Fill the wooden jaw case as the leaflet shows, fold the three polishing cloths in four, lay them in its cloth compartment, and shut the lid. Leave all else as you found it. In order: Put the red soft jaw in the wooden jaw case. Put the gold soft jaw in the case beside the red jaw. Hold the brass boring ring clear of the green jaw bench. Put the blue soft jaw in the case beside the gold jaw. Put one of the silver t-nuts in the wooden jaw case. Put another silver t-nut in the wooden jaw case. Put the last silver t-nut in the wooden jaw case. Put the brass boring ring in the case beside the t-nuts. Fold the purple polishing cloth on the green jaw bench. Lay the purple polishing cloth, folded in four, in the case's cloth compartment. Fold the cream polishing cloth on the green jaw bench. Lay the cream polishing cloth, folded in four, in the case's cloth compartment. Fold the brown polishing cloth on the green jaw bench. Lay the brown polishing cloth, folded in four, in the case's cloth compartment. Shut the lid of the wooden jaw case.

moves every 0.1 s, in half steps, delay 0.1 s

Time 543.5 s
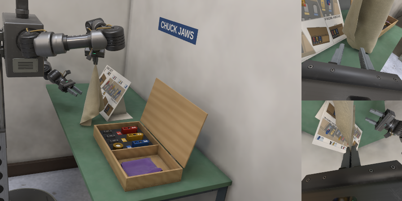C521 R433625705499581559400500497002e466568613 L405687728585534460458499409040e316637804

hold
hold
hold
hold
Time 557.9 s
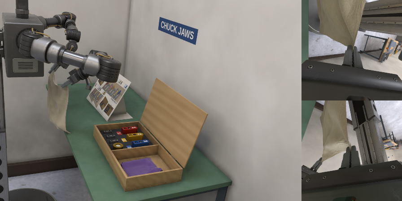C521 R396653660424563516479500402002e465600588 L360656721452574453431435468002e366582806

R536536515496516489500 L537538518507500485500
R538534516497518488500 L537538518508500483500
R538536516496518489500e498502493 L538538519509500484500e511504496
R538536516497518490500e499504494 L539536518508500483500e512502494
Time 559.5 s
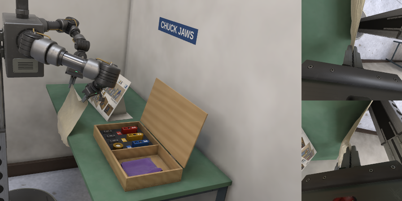C521 R424675673447578534446500416002e465606589 L389681735480592466414467460002e371589803

R543518520498508496500 L547520521504500491500e512498491
R545518520498508496500 L547520521504500491500
R545518520498508496500e504496518 L547520521503500492500
R545518520498508496500 L546518522504500491500
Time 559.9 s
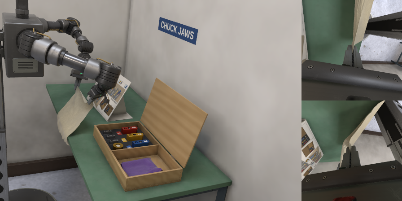C521 R432679677451580535442500418002e465607592 L398685739485594468413472460002e373590802

R543520520498508496500 L546520522504498491500
R543520520498508496500 L546520522504498491500
R543518520498506496500 L547520521503500492500
R541514519498506496500 L547518521503500492500
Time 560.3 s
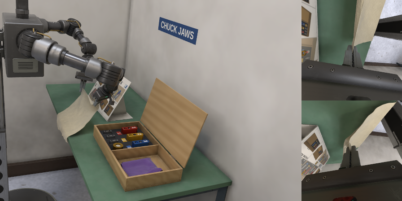C521 R440683680454581537438500421002e466606596 L406688743490595470412478459002e375591800

R542512517497504498500 L544514521
R539508518497504498500 L543510520504500495500
R539506518498502496500 L541508519
R537504518498502496500 L538506519
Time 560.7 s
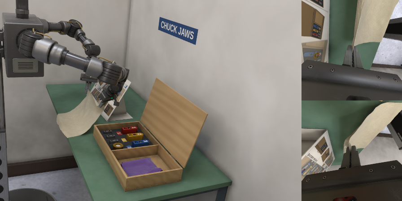C521 R448685684456582536436500423002e466606601 L415691747493596472411481459002e377592798

R537502518498500496500 L538504519
R535502517496500495500 L537502518
R532502514 L535502517
R529502512 L529502515
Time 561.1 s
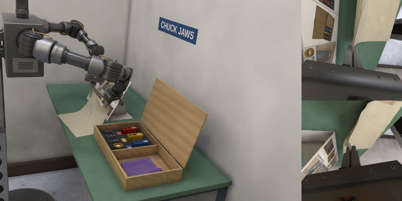C521 R455686687458584535436501423002e466605607 L422692750494596472411482459002e381593795

R520500510498500499500 L523502510
R514500505 L512502507
L508500503
L502500501
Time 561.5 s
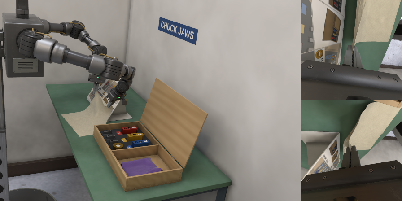C521 R459686689459585534436501423002e466604611 L427693752494596472411482458002e383593793

R500500500
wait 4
L499500502
hold
hold
hold
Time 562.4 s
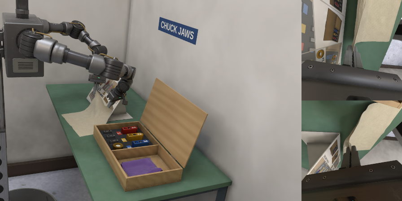C521 R459686689459585534436501423002e466604611 L427693753494596472411482458002e383593793

R496496499 L494494498
R490492497 L488490496499500502500
R480486493502498501500 L479482491
R473482489 L471474488498500503500
R465476486502496504500 L462466484496500505500
